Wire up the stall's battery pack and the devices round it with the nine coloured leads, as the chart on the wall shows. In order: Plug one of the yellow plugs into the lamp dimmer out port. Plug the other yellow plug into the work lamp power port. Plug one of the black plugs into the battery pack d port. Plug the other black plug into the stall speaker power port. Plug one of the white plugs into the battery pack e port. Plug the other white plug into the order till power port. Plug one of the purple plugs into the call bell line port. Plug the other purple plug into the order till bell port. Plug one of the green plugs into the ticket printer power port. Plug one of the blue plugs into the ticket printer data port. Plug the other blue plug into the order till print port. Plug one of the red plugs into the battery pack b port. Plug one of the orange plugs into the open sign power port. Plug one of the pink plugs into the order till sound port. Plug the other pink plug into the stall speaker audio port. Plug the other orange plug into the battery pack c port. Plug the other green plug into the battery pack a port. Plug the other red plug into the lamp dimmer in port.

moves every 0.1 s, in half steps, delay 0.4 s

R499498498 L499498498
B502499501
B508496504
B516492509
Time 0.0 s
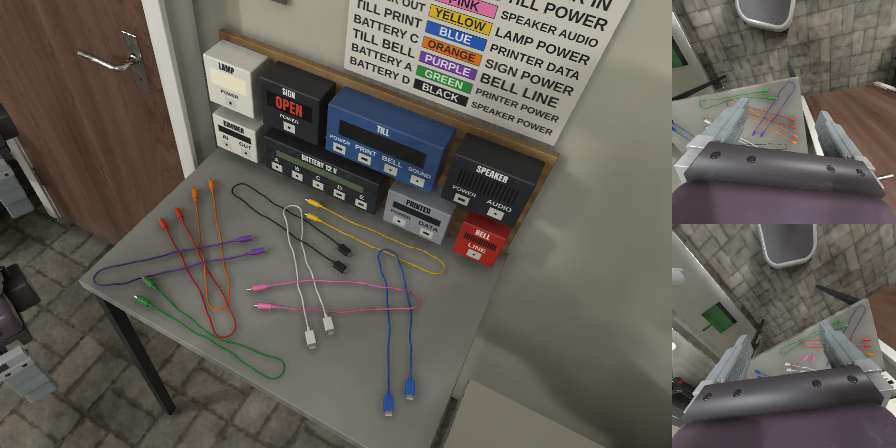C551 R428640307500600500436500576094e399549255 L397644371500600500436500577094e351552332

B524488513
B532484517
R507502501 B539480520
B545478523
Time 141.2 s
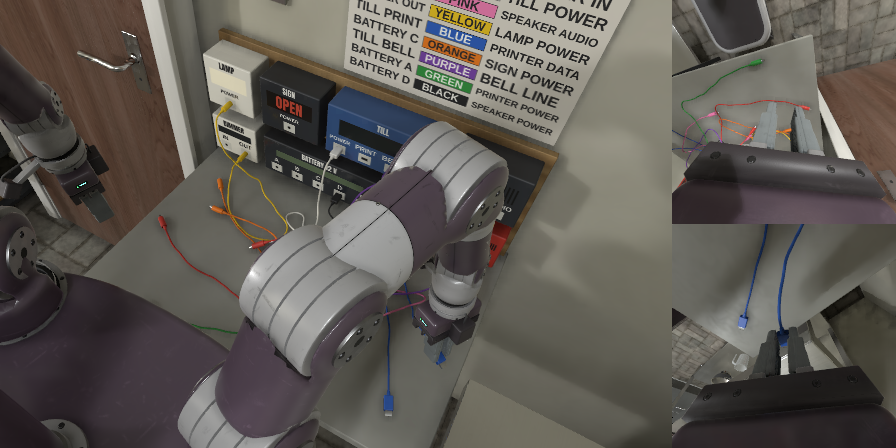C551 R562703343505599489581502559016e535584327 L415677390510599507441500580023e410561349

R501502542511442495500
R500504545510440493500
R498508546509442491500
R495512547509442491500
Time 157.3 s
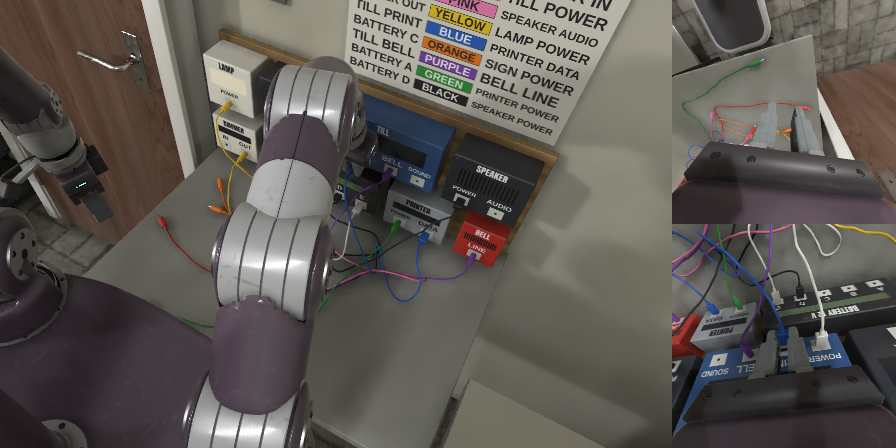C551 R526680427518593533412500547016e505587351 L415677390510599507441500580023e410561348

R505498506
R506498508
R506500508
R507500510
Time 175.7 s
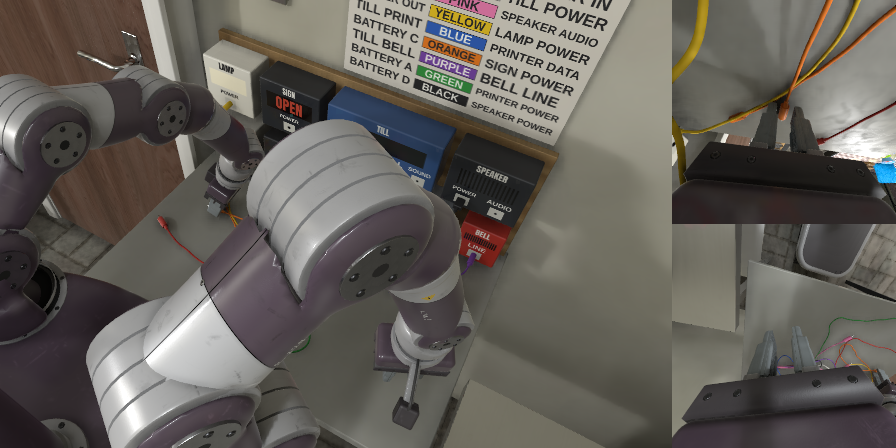C551 R539678321500599513400499506024e510560296 L452724434466593515459500409022e448617389

hold
hold
hold
L496504497
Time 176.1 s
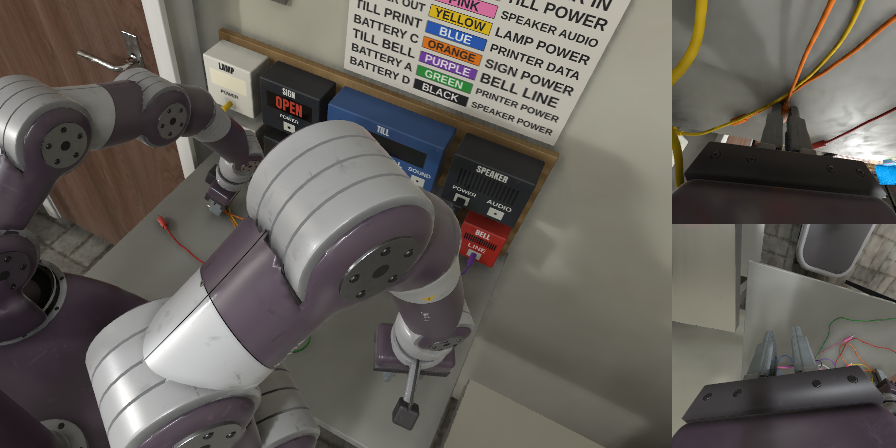C551 R539678321500599513400499506024e510560296 L452725435466593516459501409011e448618388

L496490497
L496464497
L496434497498506501500
L495410494498518501500
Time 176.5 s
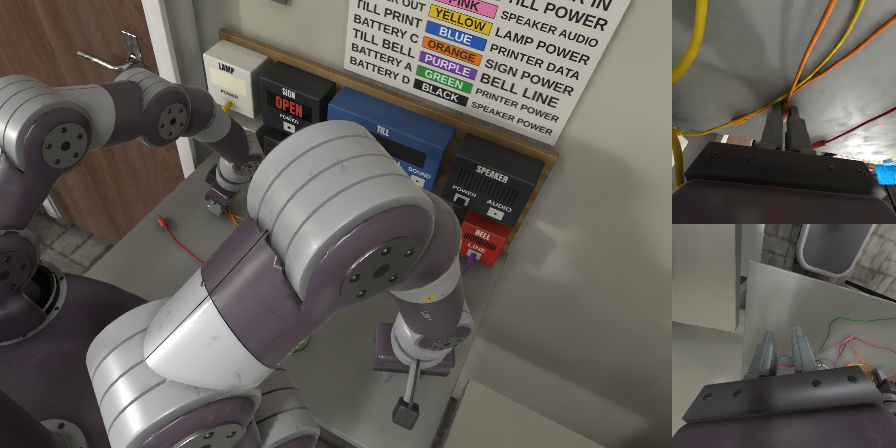C551 R539678321500599513400499506024e510560296 L452725435466593516459501409011e448618388

L489398492498532501500
L484394490498546501500
L483402488498554501500
L486412489498558501500
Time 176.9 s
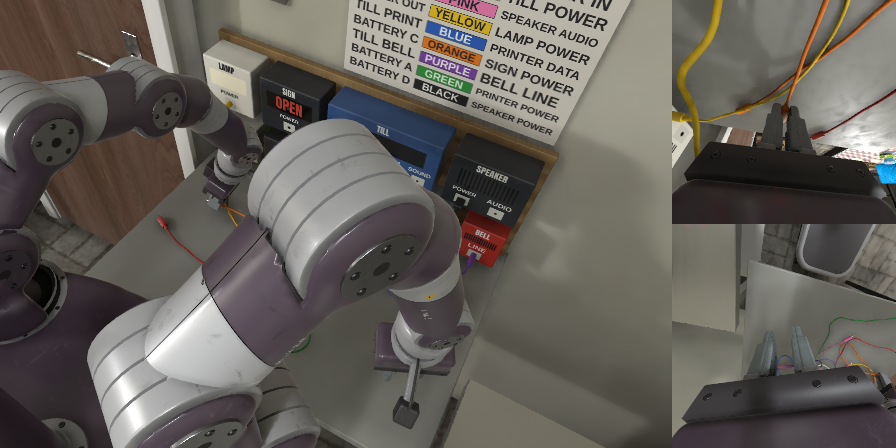C551 R539678321500599513400499506024e510560296 L452715434467593517455500411011e446606386

L494426492498560501500
L507438496498560501500
L521448503498560501500
L537458506497560499500
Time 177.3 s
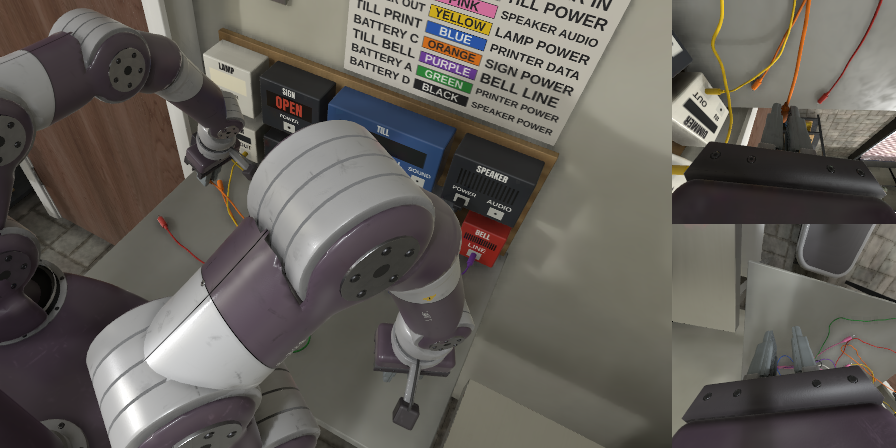C551 R539678321500599513400499506024e510560296 L449693432476593528426501433011e438586376

L551468508497558499500
L565478510500560500500
L577486511500560500500
L586490511499560498500
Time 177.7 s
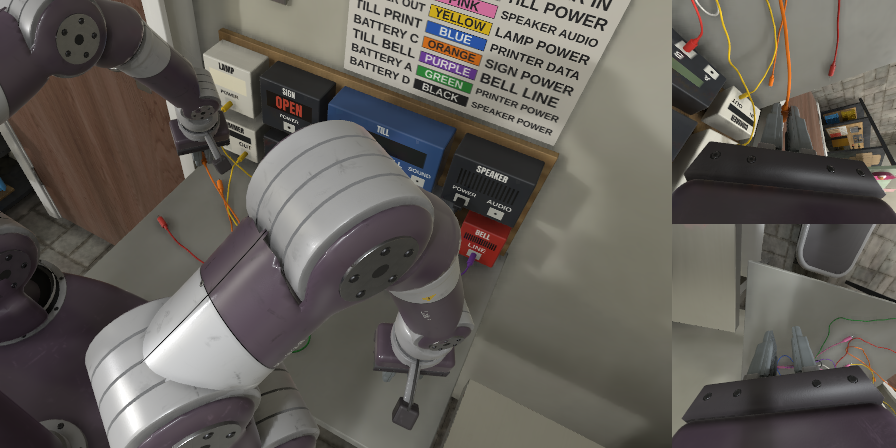C551 R539678321500599513400499506024e510560296 L452681432490593535404500472011e434576371

L589498518499556498500
L591508530501550497500
L577514537501536497500
L553516538501518497500
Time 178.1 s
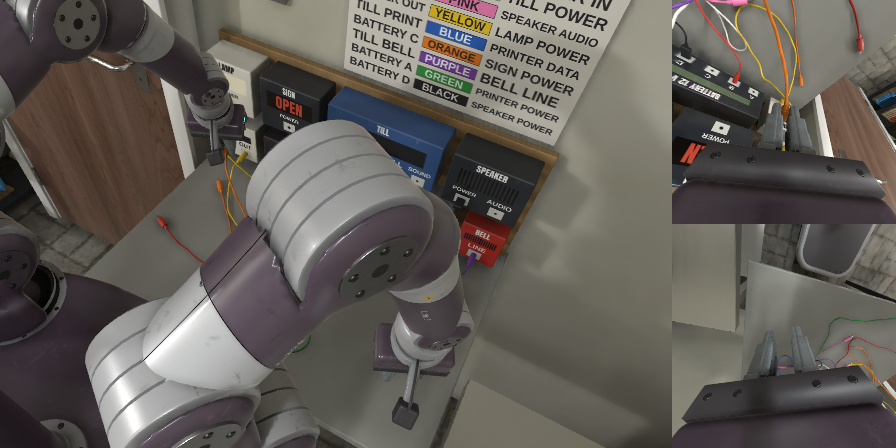C551 R539678321500599513400499506024e510560296 L467677434505594535401499517011e438574374

L531512531501506497500
L516506519
L507502510
L502500504
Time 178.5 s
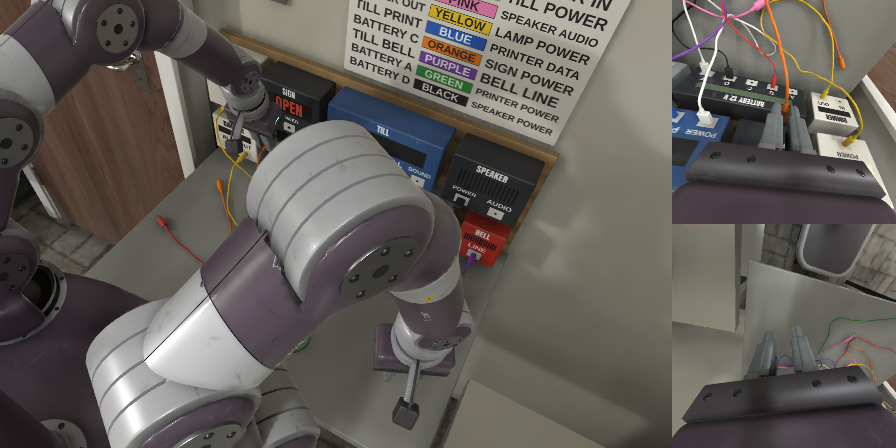C551 R539678321500599513400499506024e510560296 L485679441516594531412500547011e445581381

L499500503
hold
hold
hold
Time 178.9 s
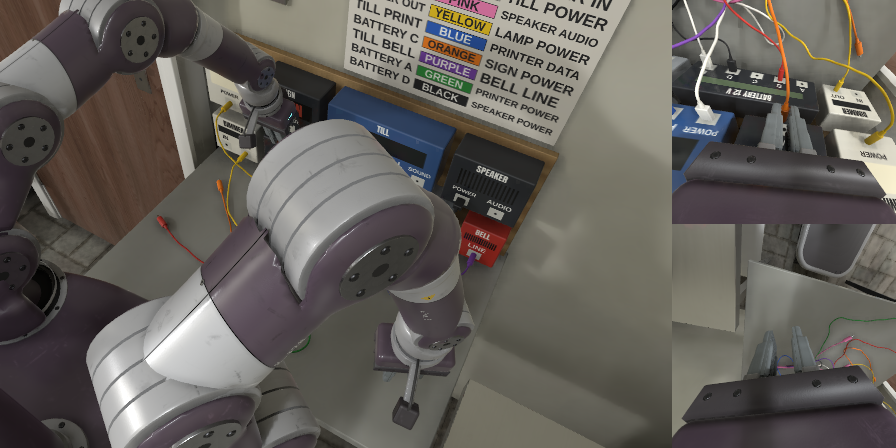C551 R539678321500599513400499506024e509560296 L488681446517593531412500548011e447584383

hold
hold
L498496501
L496496506
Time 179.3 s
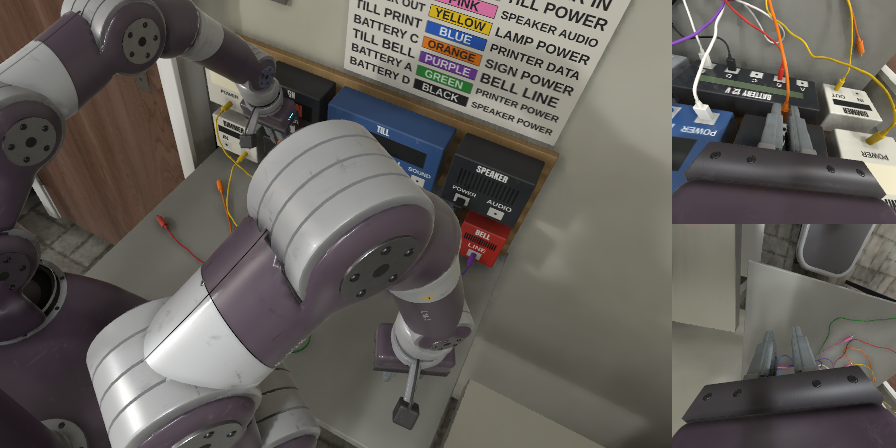C551 R539678321500599513400499506024e510560296 L488681446517593531412501548011e447585383

L496494509498500501500
L494494510
L496496509501500502500
L500496509
L504496509
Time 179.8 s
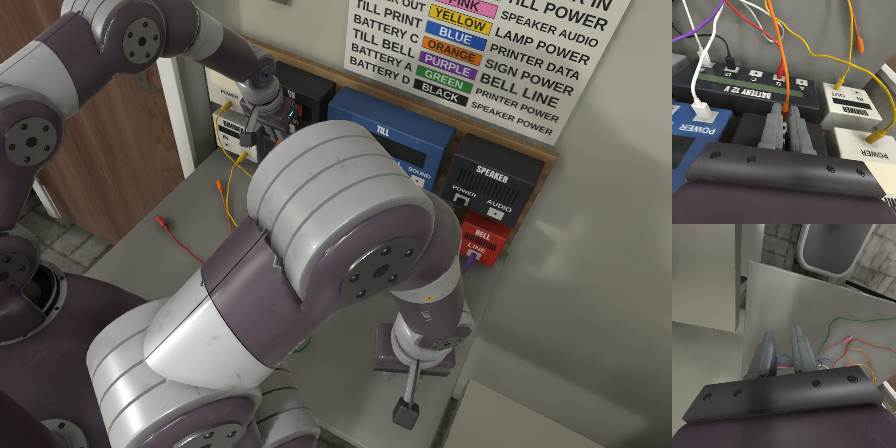C551 R539678321500599513400499506024e510560296 L488680447517594530412501548011e446585384

L504498507
L504500507
L505500511
L506498513
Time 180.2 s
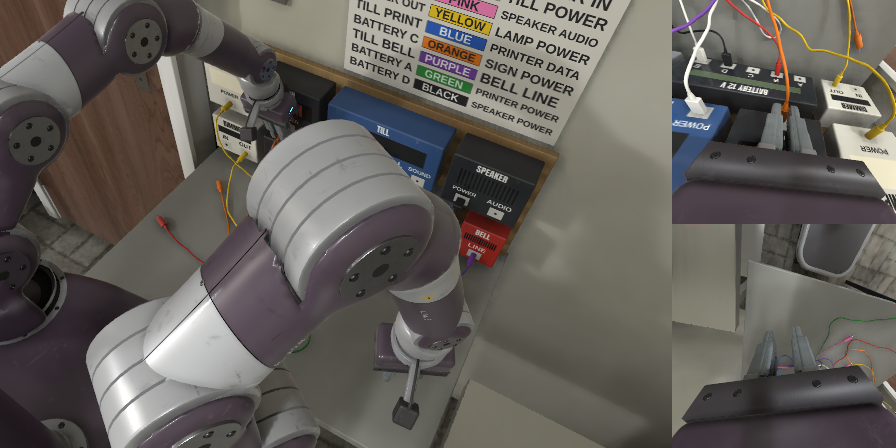C551 R539678321500599513400499506024e510560296 L488680449516594531412500548011e447586385

L507498514
L508498516
L508498516
hold
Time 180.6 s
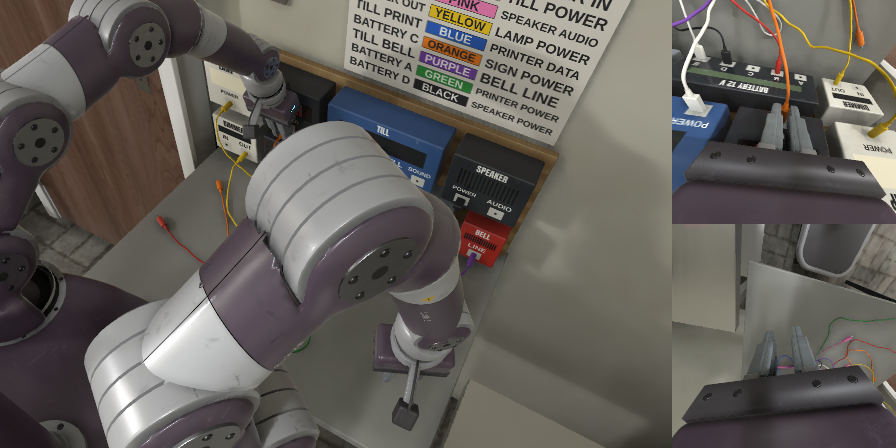C551 R539678321500599513400499506024e510560296 L489680450516594530412500548011e447588386

L504498509
L501498506
L499496503
L497496499
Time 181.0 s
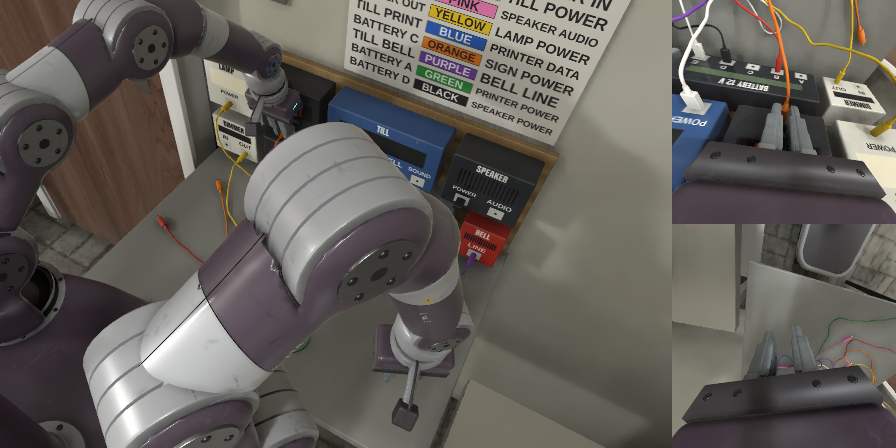C551 R539678321500599513400499506024e510560296 L489680451515594529412500548011e448589387

L496498497
hold
hold
L496496497
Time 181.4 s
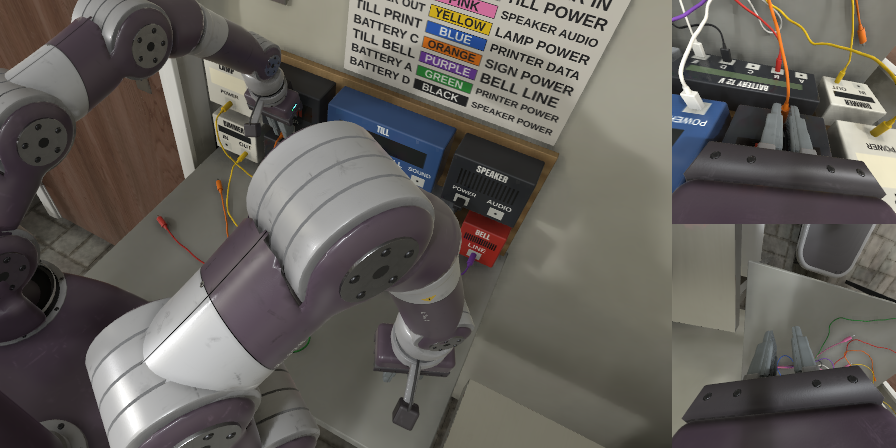C551 R539678321500599513400499506024e510560296 L489680451516594530412500548011e447588386

L496496497500500500515
R490502512501494497500 L496498497500500500511
R478510536503482496503e510500524 Le500504500
R466518562506472495500e515506539
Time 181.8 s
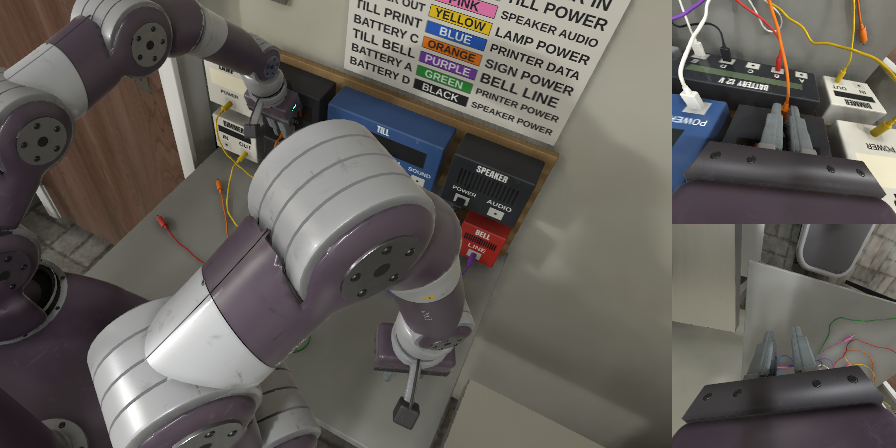C551 R539678321500599513400499506024e510560296 L489680451516594531412500548011e447587386

R458524581509464496495e509516549
R451528590509460496500e499524552 L494484487
R448528593511458495500 L483460471e487452478
R447524590512456496500 L466454446500502500500
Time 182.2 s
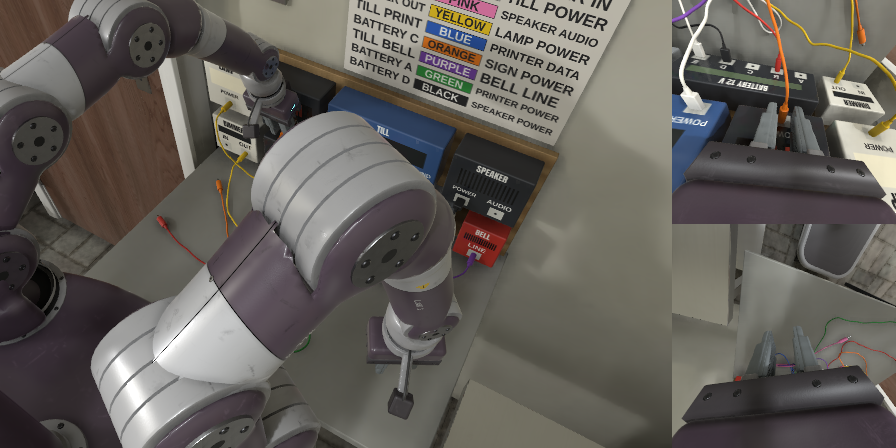C551 R535680329501599515400502493027e511561301 L489680451516594531412500548022e447588386

R446524588513456498500 L447466421498504501500
R447524590515456499500 L431484416495506503500
R447526594513458500503 L417498423493512504500
R450526592513458500500 L409506430491516504500
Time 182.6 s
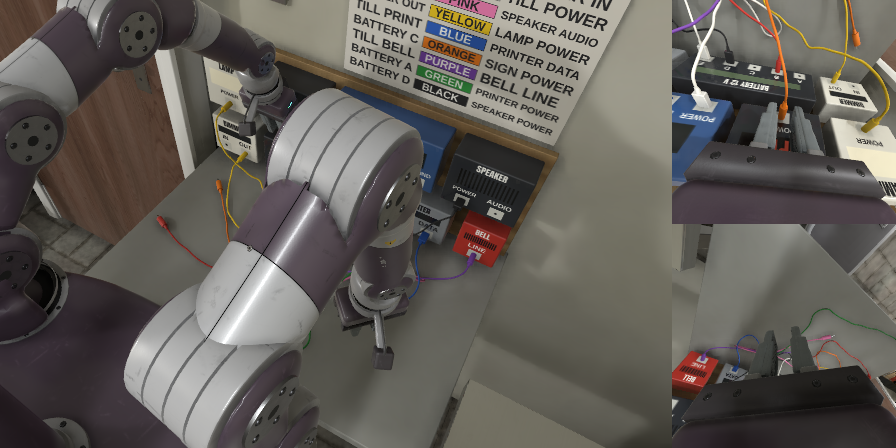C551 R525687349499598520407507463022e510567312 L486674445517594531412500548022e444579381

R452526591513456500495 L408508432491516504500
R453524589514456502500 L407506430492516506500
R448524589513456503500 L406506429492518506504
R448528589513454503500 L406506429490518507500
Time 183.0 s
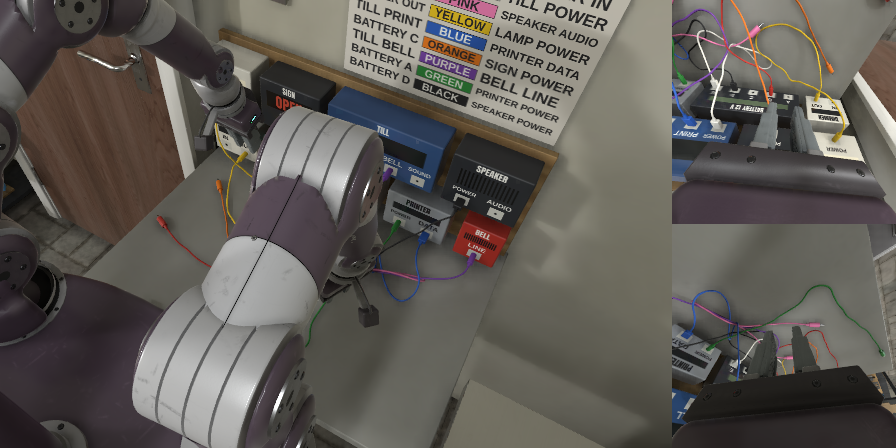C551 R513694369492596526424511436025e506578321 L469673428518595526417500555022e434568372

R453534589513450504500 L405508431491516509497
R457540584515446504500 L403508432493516508500
R459542579515442504500 L403508432493516508500
R463540565513442504500 L404508430493516508500e461486477
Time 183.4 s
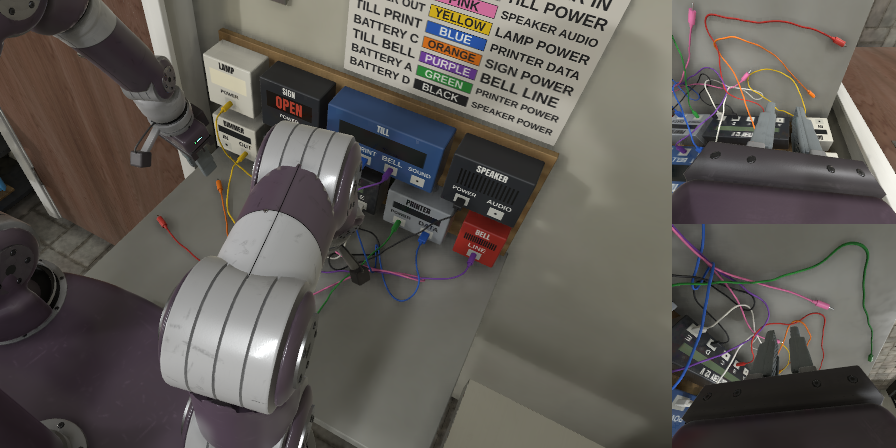C551 R503700388482594529449516416020e504590332 L449674414517597519425500566026e423563364

R470536551513442503500 L405506431493516508500
R480528535510442502500 L418506440493516508500
R486522521508444503500 L434508448495512507504
R493516513508454503500 L458506465496508506500
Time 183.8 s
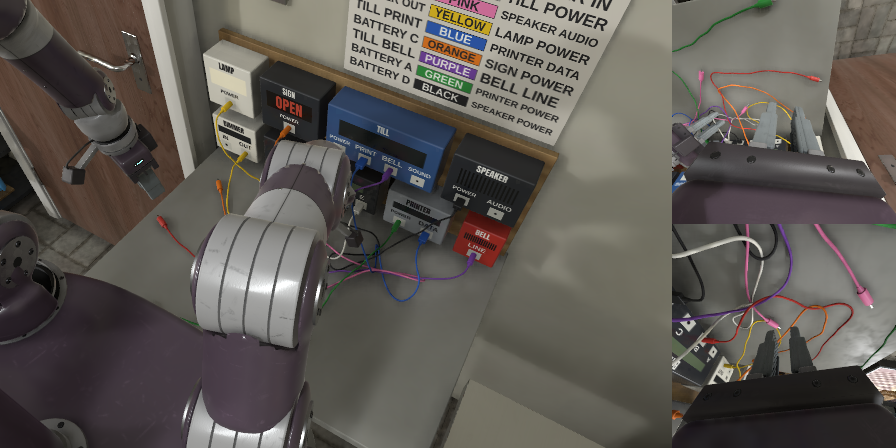C551 R494710405467591526488523403020e504607343 L428676400515598513433500574023e414560356

R496512506505466502500 L482504482497504504497
R497508504504478500500
R498504501503490501500
hold
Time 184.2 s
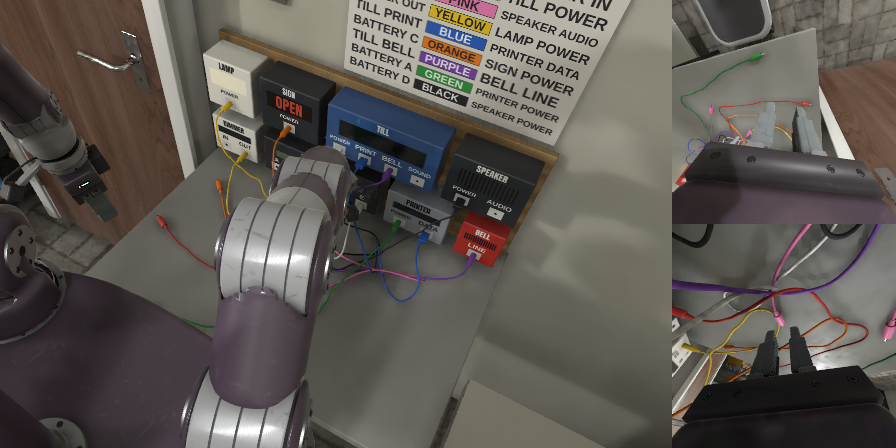C551 R490715411457589515526528408020e505619350 L414677390512599509440500580027e409559351

hold
hold
hold
hold
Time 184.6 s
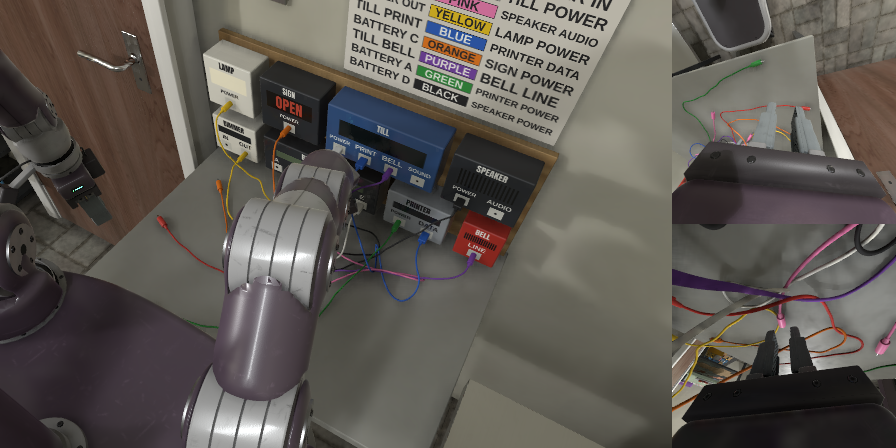C551 R490716412456589512536530411020e506622352 L414678389512599508441501580024e409559351

hold
hold
L501498497
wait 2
R500500500 L501498497
R498504501502502499500
R498506501501504497500
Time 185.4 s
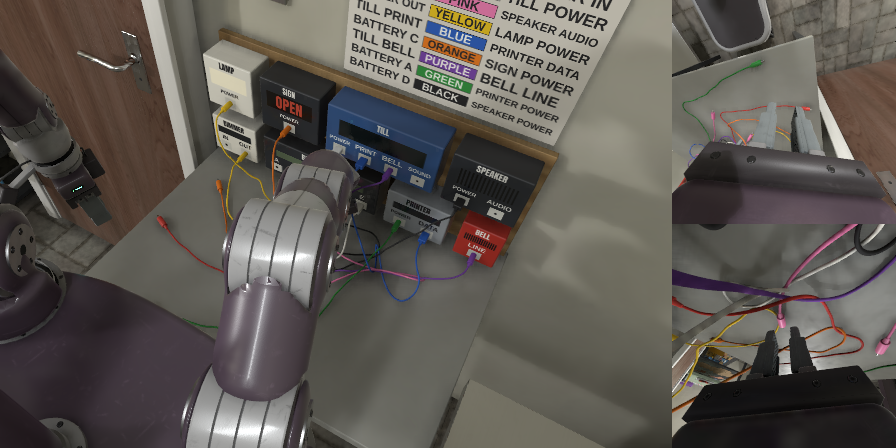C551 R490716412456589512535530411020e506622351 L414678389512599508441501580024e409559351

R499508503501506497500
R501510502501506497500
R501508502501506497500
R499508503502506499500
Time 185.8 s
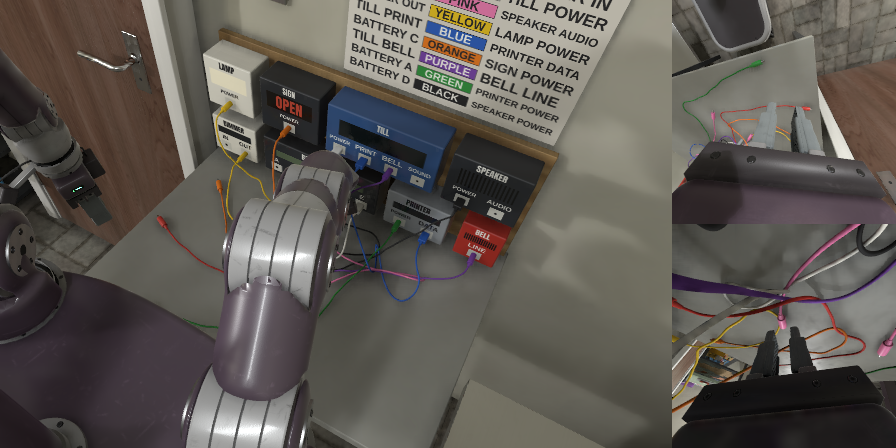C551 R489717412457589513534530411020e505622352 L414678389512599508441501580024e409559351

R499510503
R498510501
R498510501
R499510503
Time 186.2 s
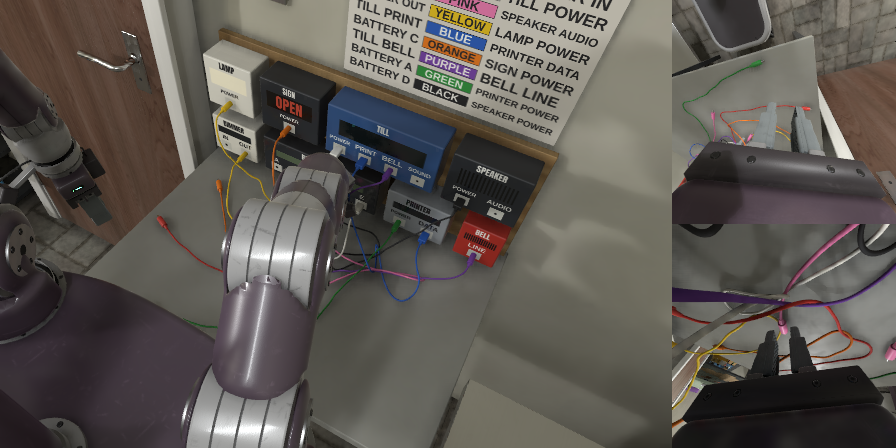C551 R489720413459590516531530410020e505624352 L414678389512599508441501580024e409559351

R500508500
R500508500
R498506501500500500480
R498504501
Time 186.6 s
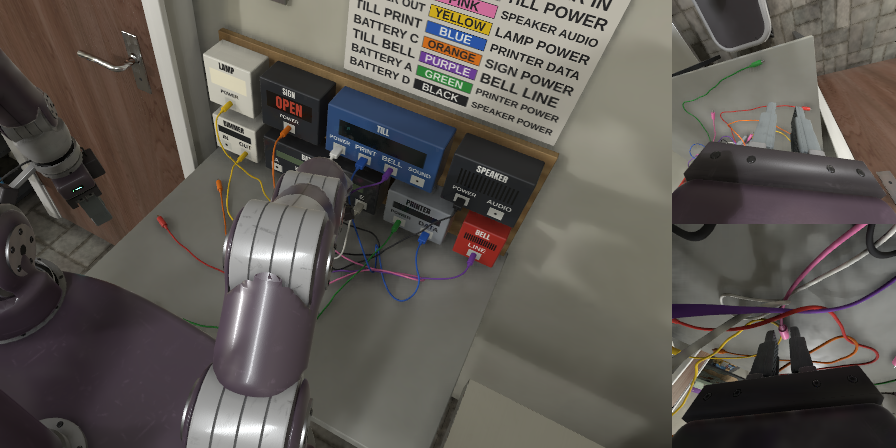C551 R489722414459590516530530410020e504626352 L414678389512599508441501580024e409559351

hold
R499502498
hold
hold
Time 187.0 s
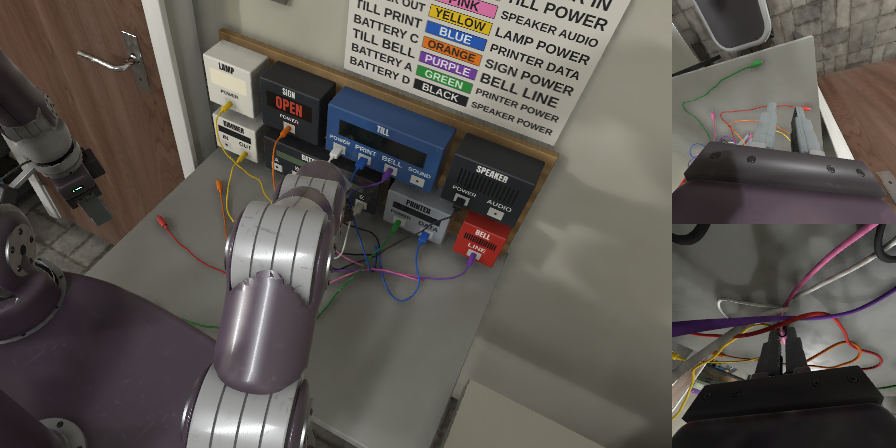C551 R489724415459590516530530410011e504628353 L414678389512599508441501580024e409559351

R501496497499516498500
R504490498497534499500
R505482497497548499500
R507476496495558498500
R510472493491562500500
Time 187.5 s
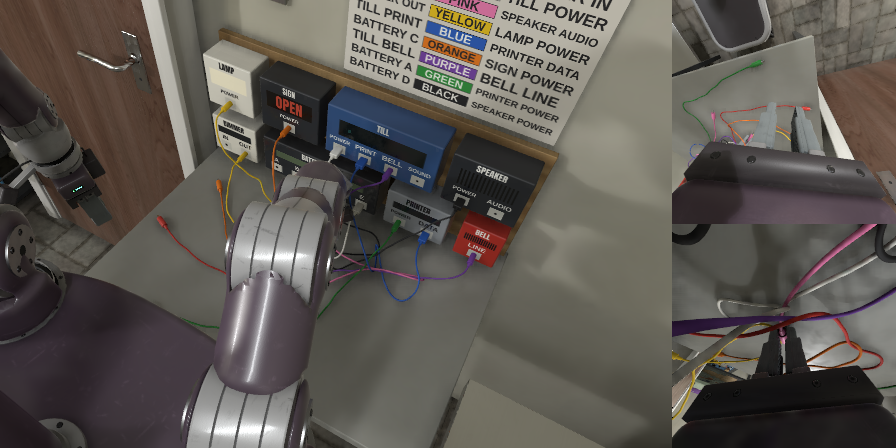C551 R489724415460590517526529408011e504627352 L414678389512599508441501580024e409559352

R512468487492562502500
R516456483490560503500
R521440478488560504500
R524422472490558507500
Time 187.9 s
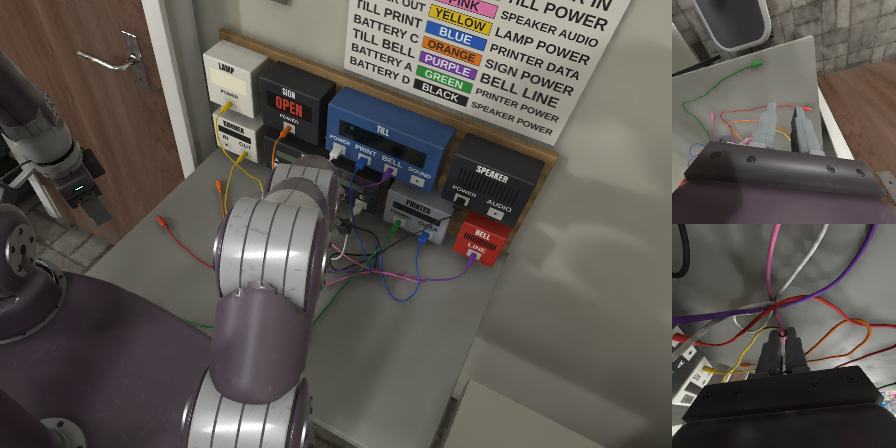C551 R490719414470591529486526404011e502618349 L414678389512599508441501580024e409559351

R526408467492552511500
R529398470496548515500
R537398475502546517500
R553414480505550518500
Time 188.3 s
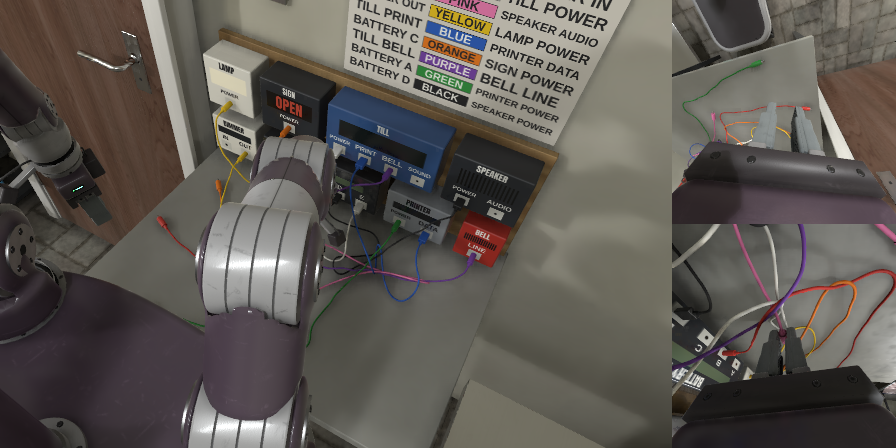C551 R495707410481592534444519419011e500602345 L414678389512599508441501580024e409559352

R565436483505554515500
R571454485506558513500
R575464485510560511500
R580476489511560508500
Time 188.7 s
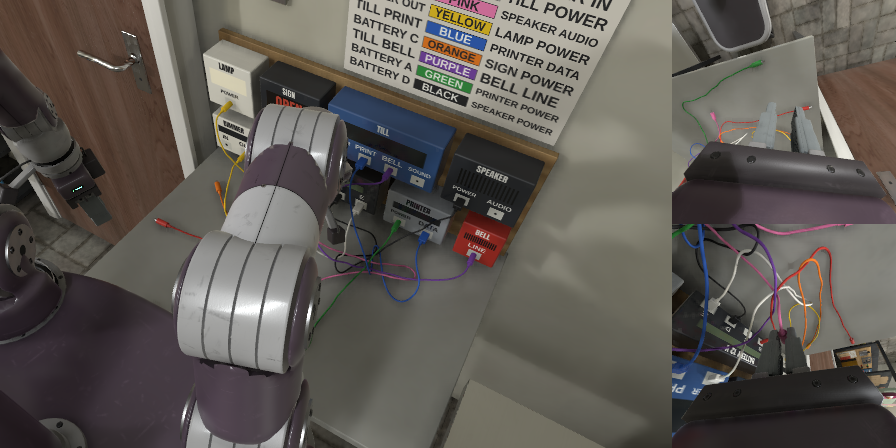C551 R503686405484589542416510447011e503585333 L414678389512599508441501580024e409559352

R585484491509560504500
R591488494508562503500
R595490497510562502500
R597496510511558499500
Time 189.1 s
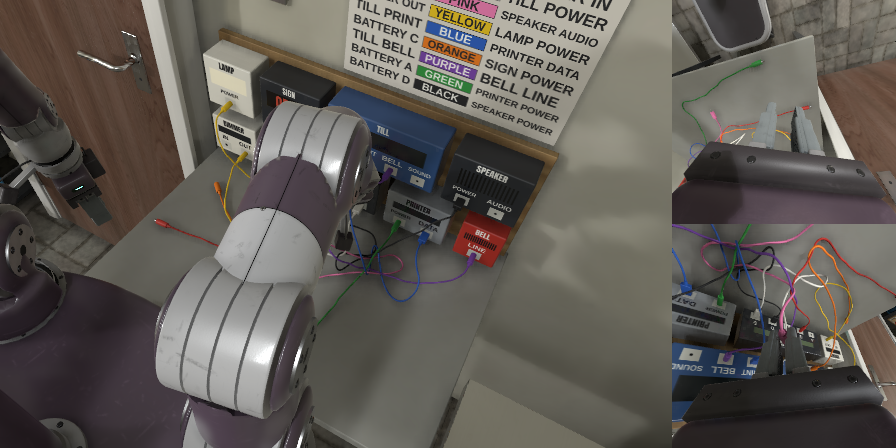C551 R519678402498585552401504489011e506580326 L414678389512599508441501580024e409559352

R591504526510550497500
R567512540505532497500
R541514546504514498500
R518510536
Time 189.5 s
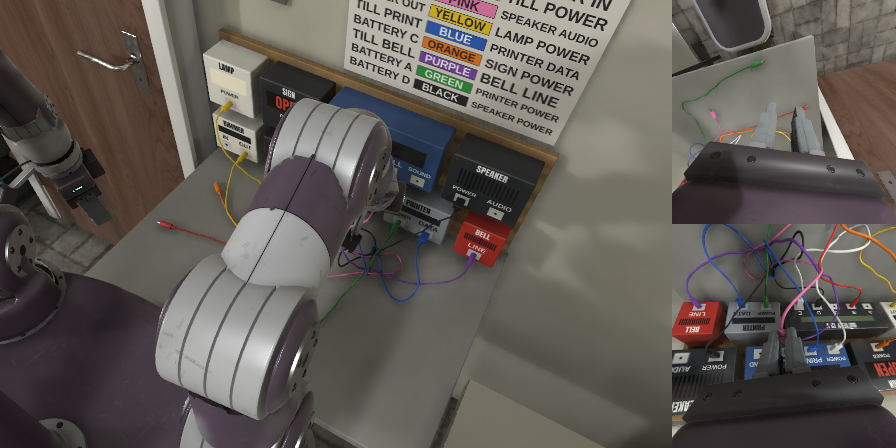C551 R540677403520582554406501534011e510579328 L414678389512599508441501580024e409559351

R505504520
hold
R501498502
hold
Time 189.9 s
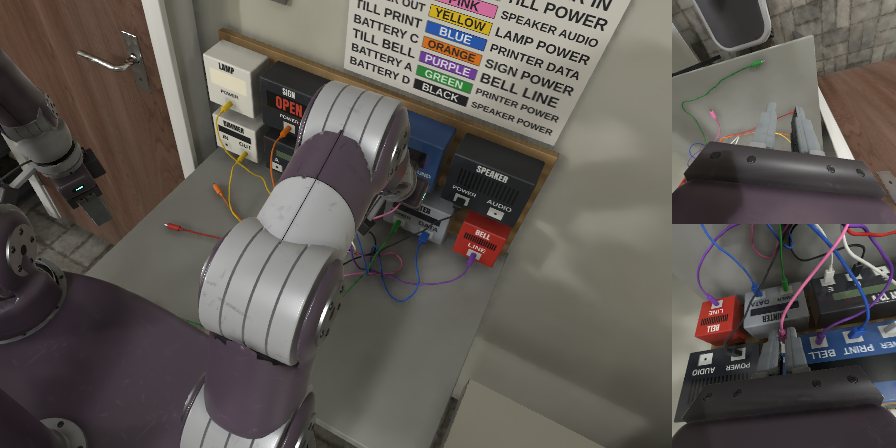C551 R550680411529580552413500549011e515582338 L414678389512599508441501580024e409559351

hold
hold
R499498498
hold
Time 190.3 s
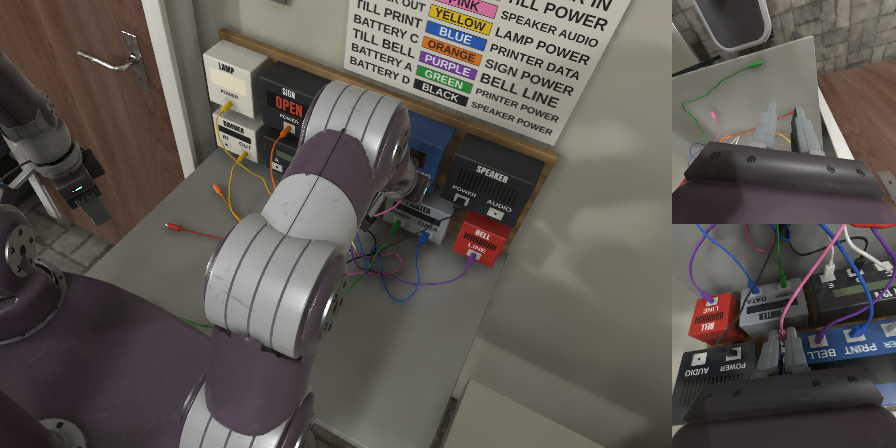C551 R550680412529580553412500548011e515583339 L414678389512599508441501580024e409559351

hold
hold
hold
R504498498
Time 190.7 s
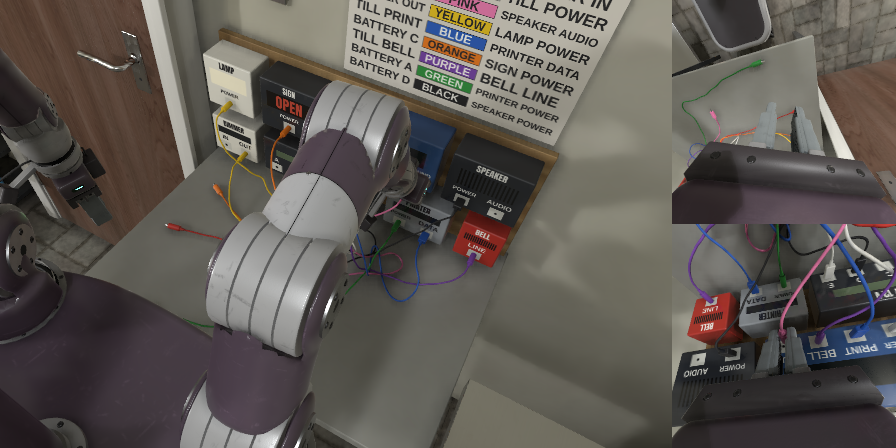C551 R550680412529580553412500548011e515583339 L414678389512599508441501580024e409559351

R509496500
R512496501500498500500
R510498502
R507498505
R505496506
R504498507
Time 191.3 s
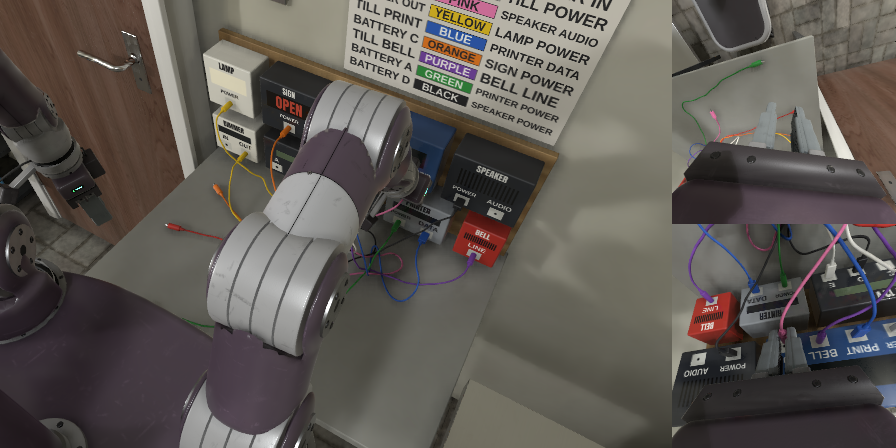C551 R551680413529580553412500548011e516583339 L414678389512599508441501580024e409559351

R504498509
R504496509
R505496511
R506496513
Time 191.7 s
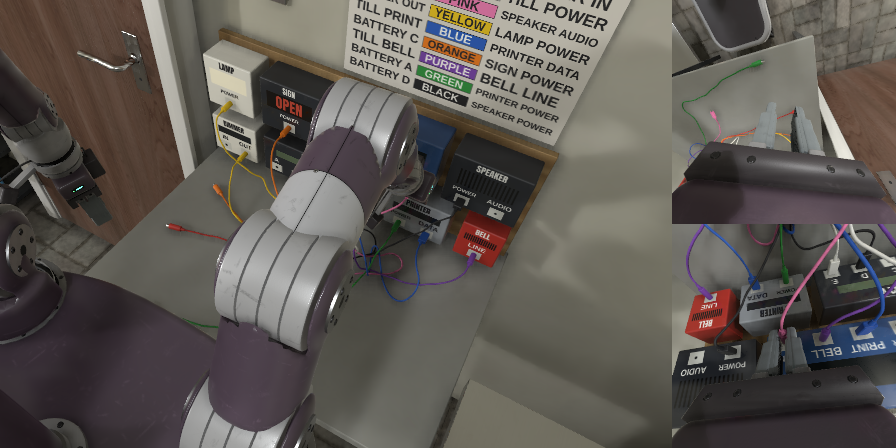C551 R553680414528580553412500547011e517583341 L414678389512599508441501580024e409559351

R506496513
R507496514
R509496518
hold
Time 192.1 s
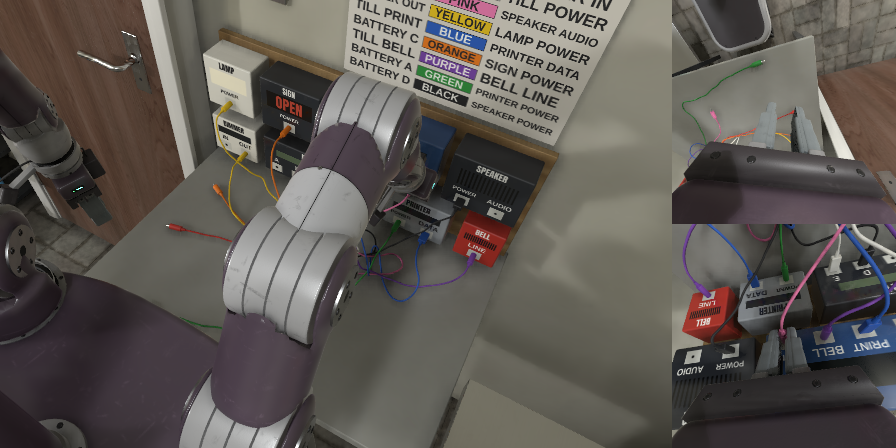C551 R554680416528580552412500547011e518583343 L414678389512599508441501580024e409559351

hold
R504496507
R499496503
R497496499
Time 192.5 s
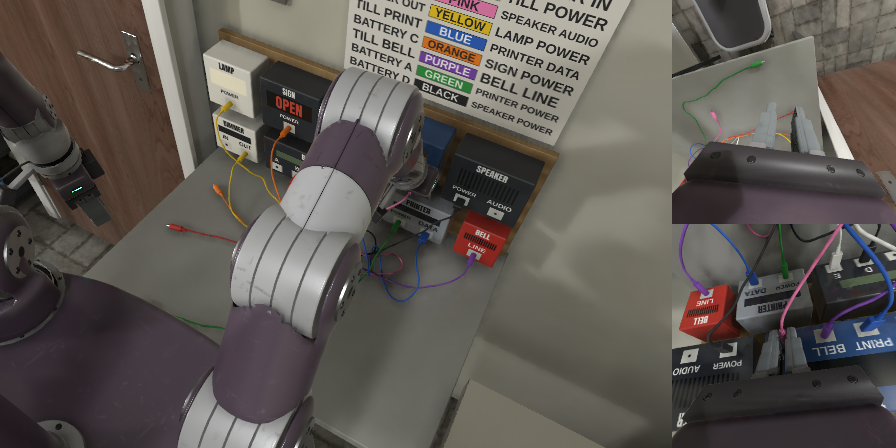C551 R554680417528581552412500547011e519582345 L414678389512599508441501580024e409559351

R496496496
hold
R496496496
hold
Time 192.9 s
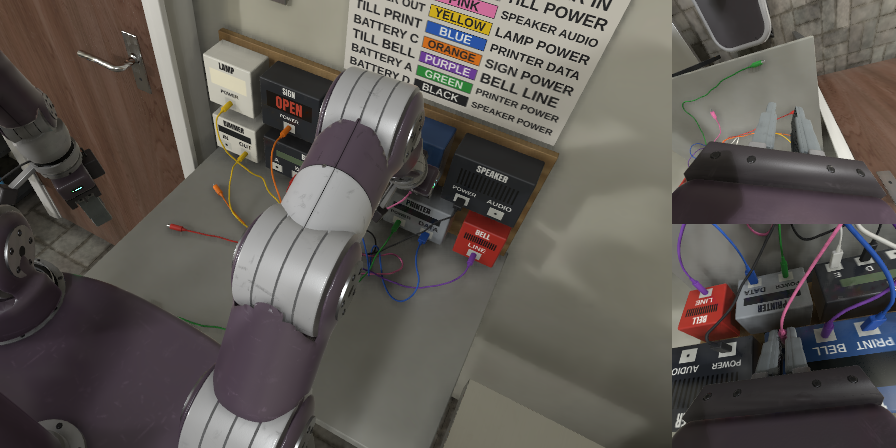C551 R554680417529580552412500547011e519583344 L414678389512599508441501580024e409559352

hold
R498498496
hold
hold
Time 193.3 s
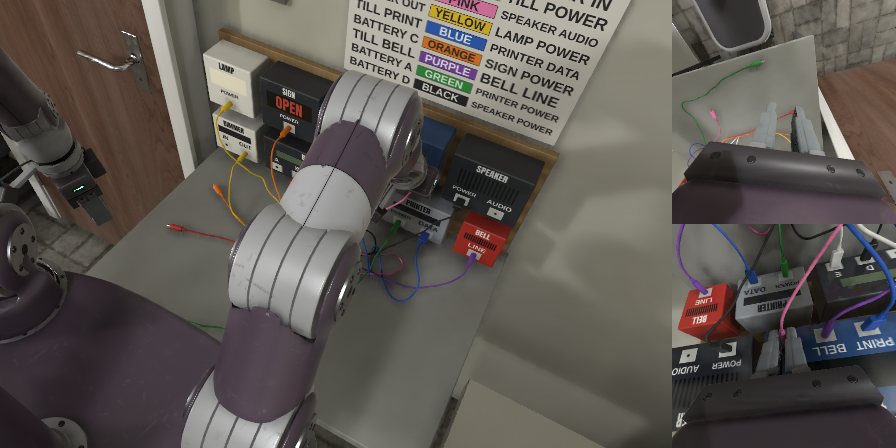C551 R554680417529580553412500547011e518583343 L414678389512599508441501580024e409559351

hold
R499498498
hold
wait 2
R499498498500500500514
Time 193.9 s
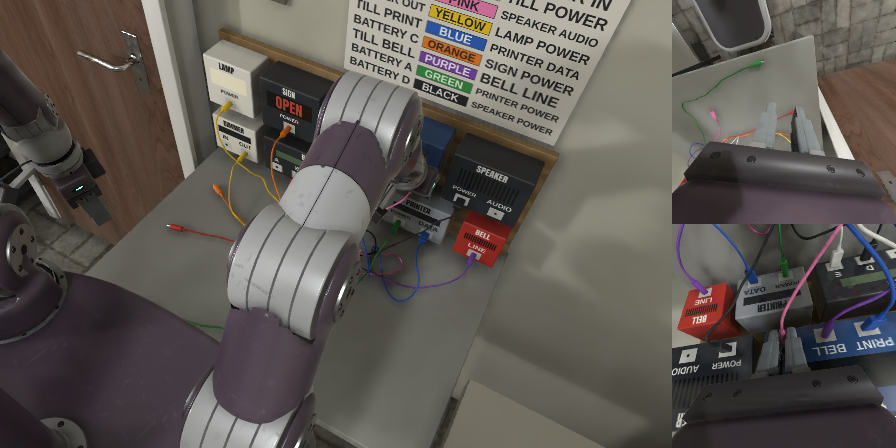C551 R554680417529580553412500547011e518583343 L414678389512599508441501580024e409559351

R499498498500500500511
hold
hold
R498494492
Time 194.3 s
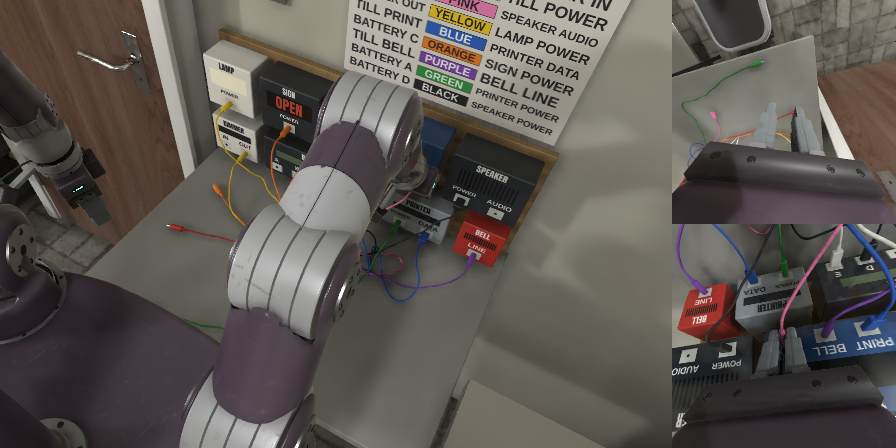C551 R554680417529580553412500547025e519583343 L414678389512599508441501580024e409559351

R486478471
R472466449500498500500
R455468429498490501500
R444484421496478502500
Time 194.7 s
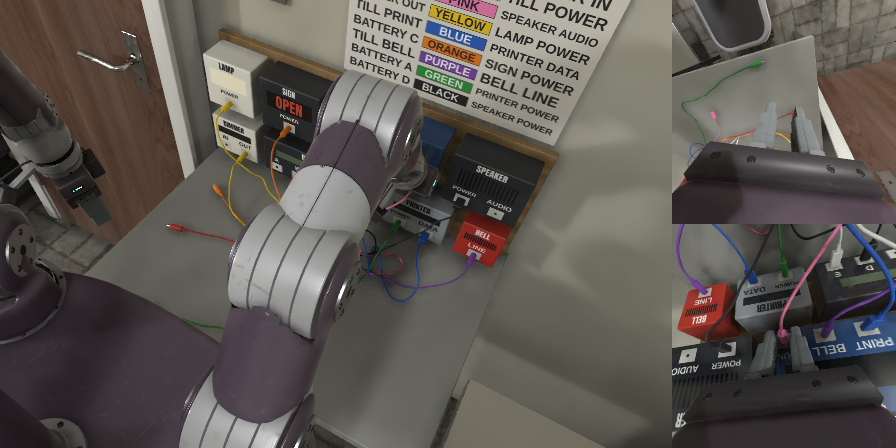C551 R554680417529580553412500547022e518583343 L414678389512599508441501580024e409559351

R444506443496460502500
R448524468495444503500
R452532480492438502500e505536475
R453530483492436502500e511528490 Le502502499
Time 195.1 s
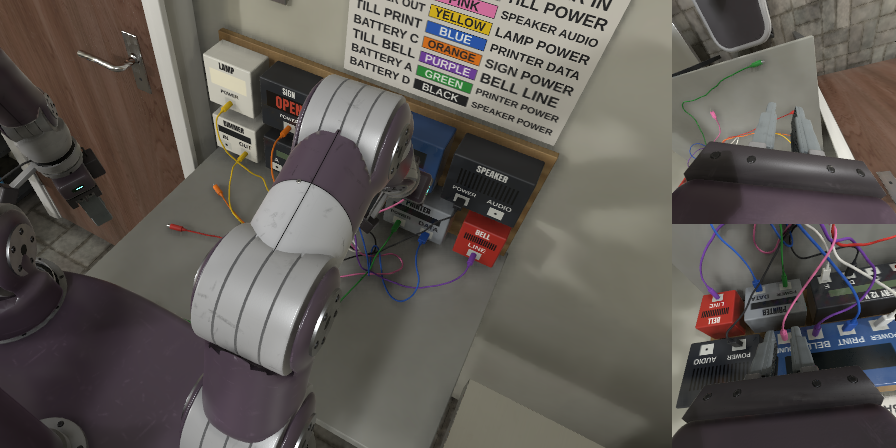C551 R545674404524580554408501540022e512578328 L414678389512599508441501580024e409559351

R451528482494436501500
R451524478494436501500
R450522476494436501500
R453524477495436498500
